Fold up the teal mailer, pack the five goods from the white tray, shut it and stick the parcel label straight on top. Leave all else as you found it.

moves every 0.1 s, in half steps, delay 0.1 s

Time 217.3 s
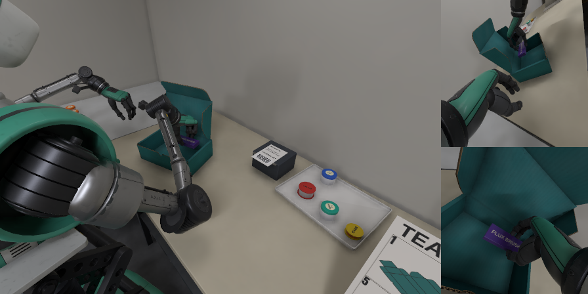C534 R464625441504600507554492584034t515523624i524572625m506573625r489543556l478542551e477612342 L396615476520598496404521518023t515472625i523435626m506434626r490460566l478461560e307587427

R504566502
R503554501500498500500
R500540500
R499526498
R499518498
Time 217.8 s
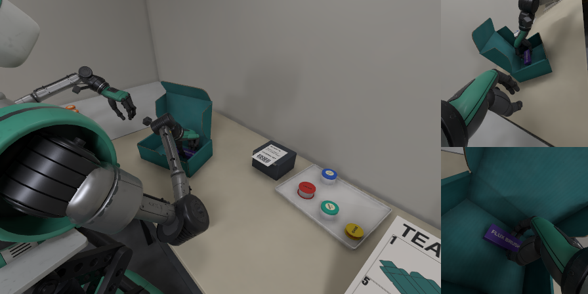C534 R465638441504600506553493585034t515523624i524572625m506573625r489543556l478542551e475615337 L396615476520598496404521518023t515472625i523435626m506434626r490460566l478461560e307587427

R500508500
R500506500t502516496i499492498m500493498
R500504500t500505499i500497499m500498499
Rt500499500i500501500m500501500
R500502500t500499500i500501500m500501500
Rt500499500i500502500m500502500
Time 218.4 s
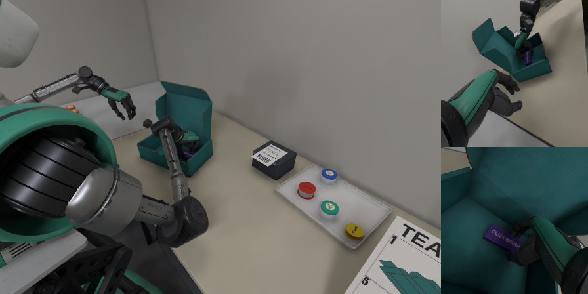C534 R465639441504600507553492585038t515521624i524574625m506574625r489543556l478542551e475615337 L396615476520598496404521518023t515472625i523435626m506434626r490460566l478461560e307587427

Rt500498500i500502500m500502500
Rt500494500i500505500m500505500r500499501l500499501
R500494500t500491500i500506500m500506500l500500503
R500486500t501494500r500498506l500499503
R500458500r500499504l501498506
R499434494t500498500i499502500m500501500r500498507l501499503e514484515
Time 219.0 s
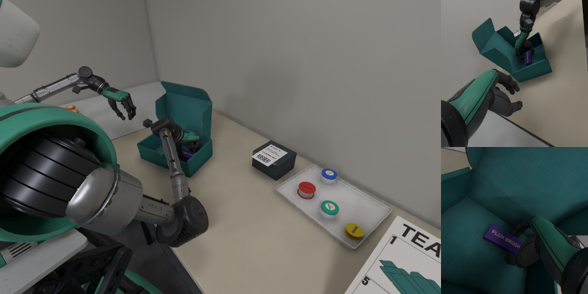C534 R465637441504600507553492585053t515513624i524580625m507581625r490541559l478541554e475614338 L396615476520598496404521518023t515472625i523435626m506434626r490460566l478461560e307587427

R493424466501506497500t500497500i499503500m500503500l500500503
R495428435499512494500i500503500r500499504l500500502
R515440418495514496500
R545452413494514499500l501500501
R570468419494514501500l501500501
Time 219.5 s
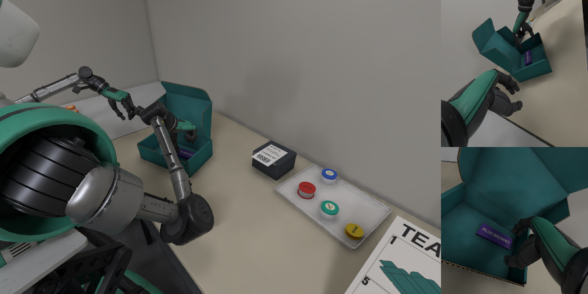C534 R466620428507600506559491580059t515510624i524584625m507584625r490540566l478540558e481612333 L396615476521598496404521518023t515472625i523435626m506434626r490460566l478461560e307587427

R583478425493512504500
R592484431493512504500e538482436
R595486437493512504500
R598490442495512503500
R600492445495510503500
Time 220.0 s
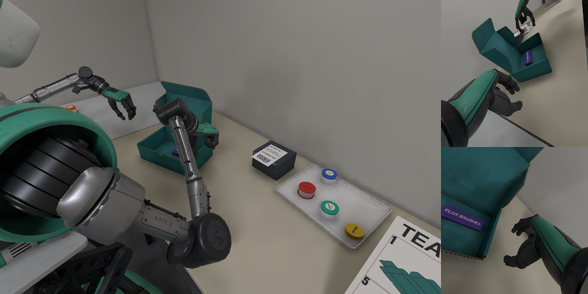C534 R489615409504600501568497574059t515510624i524584625m507584625r490540566l479540559e490608316 L396615476521598496404521518023t515472625i523435626m506434626r490460566l478461560e307587427

R601494447495510503500
R601496447495510503500
R601498447497510502500
R601498447497510502500
R601500447498510501500
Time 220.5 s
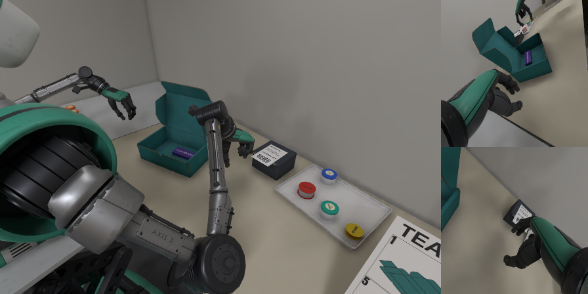C534 R516614395501600497574502567059t515510624i524584625m507584625r490540566l479540559e494603302 L396615476521598496404521518023t515472625i523435626m506434626r490460566l478461560e307587427

R600500445498510501500
R599502443498510501500
R598502442500510500500
R596504443500510500500
R595506441499508498500
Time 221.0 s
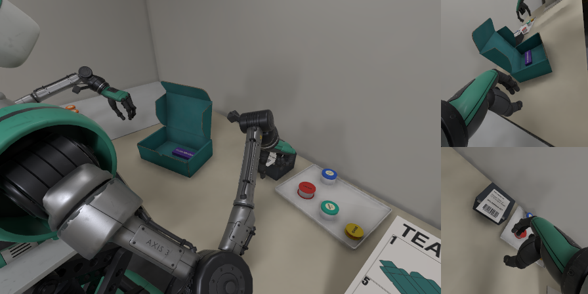C534 R542615380498600496580504560059t515510624i524584625m507584625r490540566l479540559e495598293 L396615476521598496404521518023t515472625i523435626m506434626r490460566l478461560e307587427

R596506438501508497500
R595508437502510499500
R595508437502510499500
R592512436502510496500
R592518436502510496500
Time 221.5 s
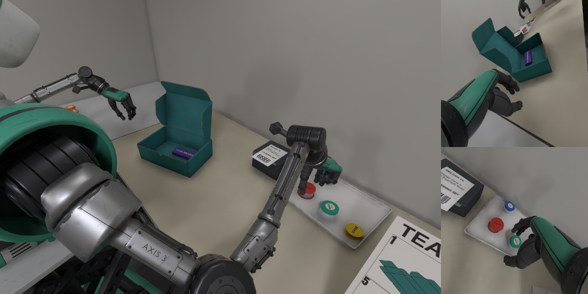C534 R567617364498600497584503554059t515510624i524584625m507584625r490540566l479540559e496595290 L396615476521598496404521518023t515472625i523435626m506434626r490460566l478461560e307587427

R589524435503510498500
R586534437505510497500
R577540443504510495500
R548530463502506496500
hold
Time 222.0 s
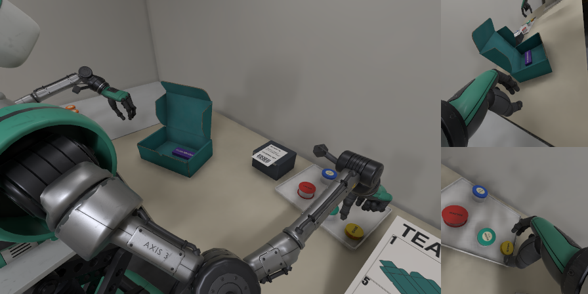C534 R589625348500600501588500547059t515510624i524584625m507584625r490540566l479540559e498593292 L396615476520598496404521518023t515472625i523435626m506434626r490460566l478461560e307587427

R500500500
hold
hold
hold
R498532501
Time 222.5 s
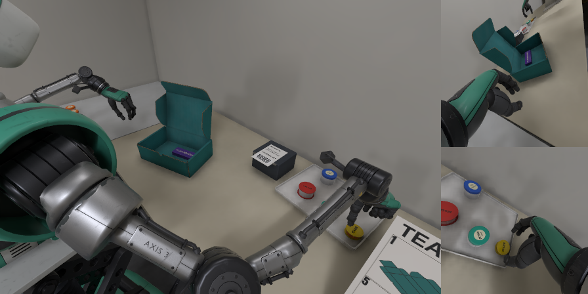C534 R590626348501600501589499546059t515510624i524584625m507584625r490540566l479540559e498593292 L396615476520598496404521518023t515472625i523435626m506434626r490460566l478461560e307587427

R498558501
R498564501
R500546500t500503500i500497500m500498500
R500532500t500509500i500491500m500492500
R500518500t500512500i500488500m500488500
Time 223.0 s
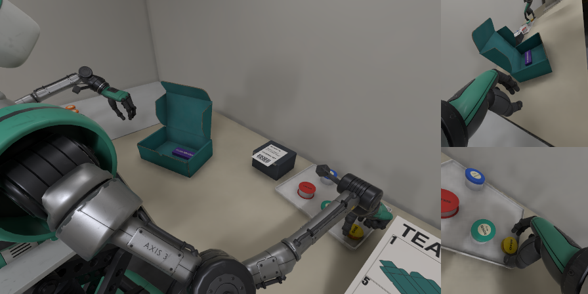C534 R589638348500600501589499546056t515511624i524582625m507583625r490540566l479540559e496597293 L396615476520598496404521518023t515472625i523435626m506434626r490460566l478461560e307587427

R500508500t500511500i500488500m500488500
Rt500510500i500488500m500489500
Rt500501500i499500500m500499500
Rt501509498i499499499m500498499r500501498l500500499
Rt501517495i499496498m499495497r500500497l500500497
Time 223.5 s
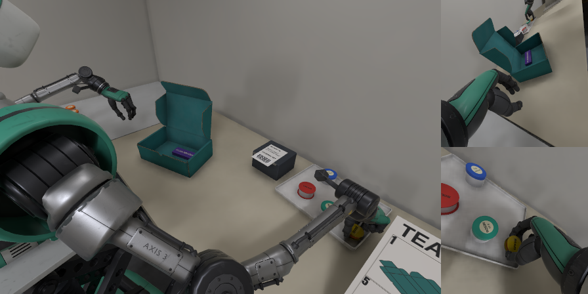C534 R589640348501600501589499546035t515521625i524570626m507572626r490540566l479540559e495598293 L396615476520598496404521518023t515472625i523435626m506434626r490460566l478461560e307587427

Rt501518495i499493498m499492497l501500497
Rt501518495i499489498m499487496r500500497
R500496500r500500497l501501498
R500486500l500500498
R500472500i499491498r500500497l500500498
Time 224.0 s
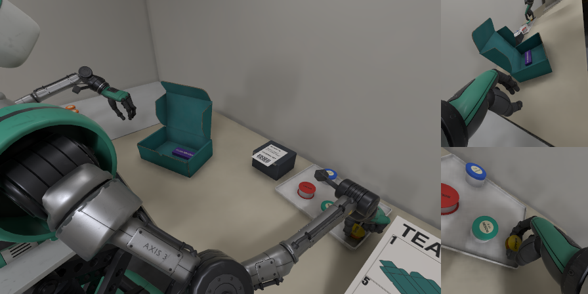C534 R589640348500600501589499546030t515525623i524568625m506572625r490540561l479540555e495597293 L396615476520598496404521518023t515472625i523435626m506434626r490460566l478461560e307587427

R500446500t501515497i499493499m500489497l500500498
R498428501t500511498i499495499m501491497r500501497l500501498
R498446501t500513498i499494499l500501498
R499478498t501514497m500491497r500501498l500501498
Rr500501499
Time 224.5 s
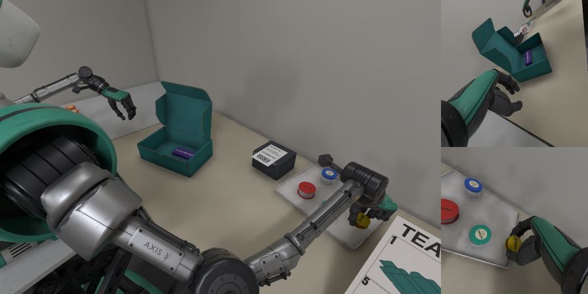C534 R589627348501600501589499546031t514524624i524568625m507571625r490541558l478541552e497594292 L396615476520598496404521518023t515472625i523435626m506434626r490460566l478461560e307587427

Rl500501499
R495496503500498500500
R466478526498492501500r500502499e497496488
R435460547497486499500
R416458559497482499500
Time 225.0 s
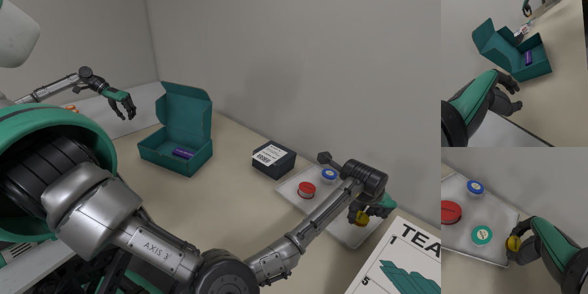C534 R585624351501600500587499550031t515524624i524568625m506571625r490542556l478542551e497594290 L396615476520598496404521518023t515472625i523435626m506434626r490460566l478461560e307587427

R409468561498482501500t502517496i499493498m500489496
R407478562498482501500t502519495i499492498m500488496
R405484563498482501500
R404486562499482503500
R401488561501482502500
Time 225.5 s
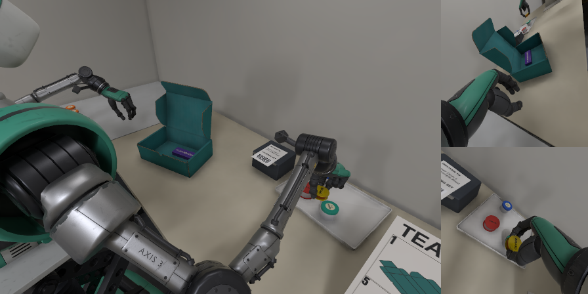C534 R561617367502600498578499563030t515524624i524567625m506571625r490543556l478542551e494597288 L396615476520598496404521518023t515472625i523435626m506434626r490460566l478461560e307587427

R401488561501484502500
R401490561500484500500
R402490558500484500500
R401492557501482502500
R400490555503482501500
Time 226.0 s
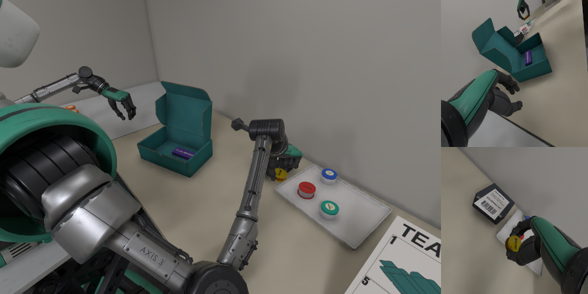C534 R536614383503600499568499573030t515524624i524567625m506571625r490543556l478542551e493600291 L396615476520598496404521518023t515472625i523435626m506434626r490460566l478461560e307587427

R400492551503482501500
R398492549503484498500
R398492549503484498500
R397492550503482501500
R398492549503482501500
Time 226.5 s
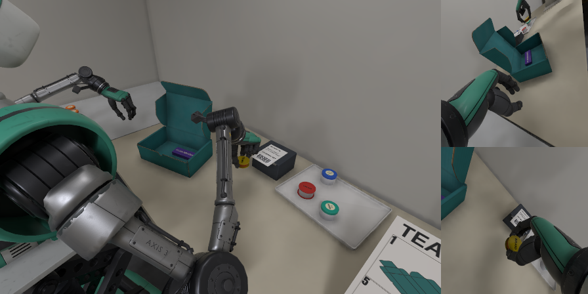C534 R509612396504600502556496583030t515524624i524567625m506571625r490543556l478542551e493603300 L396615476520598496404521518023t515472625i523435626m506434626r490460566l478461560e307587427

R400494551504482500500
R401494552504482500500
R402496558502482499500
R406498565502482499500
R413502573501482502500
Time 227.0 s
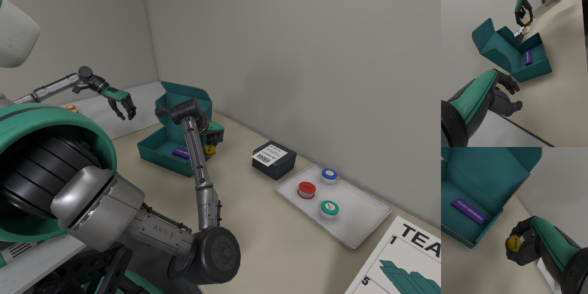C534 R483611411505600505541494591030t515524624i524567625m506571625r490543556l478542551e490608318 L396615476520598496404521518023t515472625i523435626m506434626r490460566l478461560e307587427

R421506577501482502500
R431514585499482503500
R444524591498480504500
R461536597496480505500
R478542594494480506500
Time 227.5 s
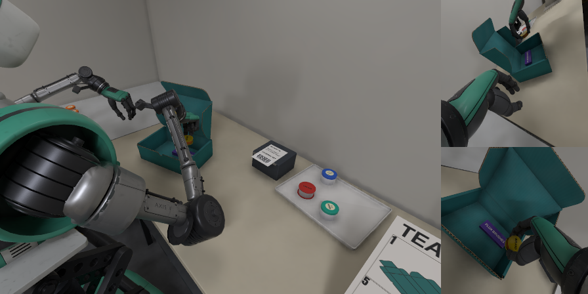C534 R464614433502600503525496597030t515524624i524567625m506572625r490543556l478542551e482609339 L396615476520598496404521518023t515472625i523435626m506434626r490460566l478461560e307587427

R490530560
R499512522501496502500
hold
hold
hold
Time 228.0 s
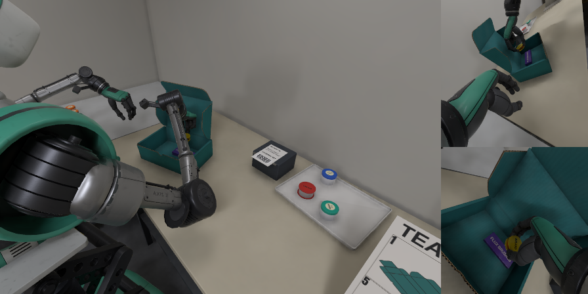C534 R462619443500600501518499598030t515524624i524567625m506572625r490543556l478542551e480608344 L396615476520598496404521518023t515472625i523435626m506434626r490460566l478461560e307587427

hold
R503520501
R504542500
R503552498
R502550499
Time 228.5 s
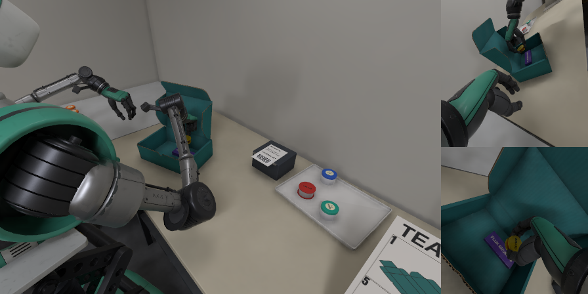C534 R462625443500600501518499598030t515524624i524567625m506572625r490543556l478542551e479610342 L396615476520598496404521518023t515472625i523435626m506434626r490460566l478461560e307587427

R502544499m500487495
R502536499
R500526500
R500518500
R500508500
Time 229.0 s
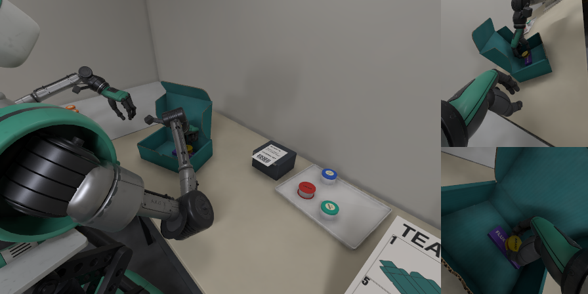C534 R463635443500600501518499598030t515524624i524567625m506572625r490543556l478542551e478612339 L396615476520598496404521518023t515472625i523435626m506434626r490460566l478461560e307587427

R500504500t502514497i499494498m500490496
R500500500t501505499i500498500m500497499
Rt500499500i500501500m500501500
Rt500499500i500501500m500501500
R500498500t500498500i500502500m500502500
